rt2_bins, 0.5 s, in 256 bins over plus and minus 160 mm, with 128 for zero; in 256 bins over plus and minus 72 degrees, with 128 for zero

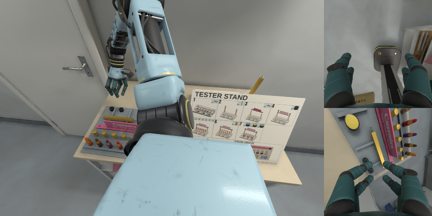R 349 -547 156, 11 37 -92, 32 86 39, 21, tips 18 -19 131, 19 18 131, -19 19 131, -19 -18 131. L 383 149 62, 0 0 -100, 0 -100 0, 112, tips 19 66 131, 19 -66 131, -19 -66 131, -19 66 131. Base. Head -83 48. Camera 62 -80 601, 8 -66 -75, -99 -12 0

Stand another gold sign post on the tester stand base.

0 119 159 81 119 129 153 207 128 128 128 128 128 128 128 128 128 128 128 128 128 128 128 128 128 128 0 128 128 128 128 128 128 128 128 128 128 128 128 128 128 128 128 128
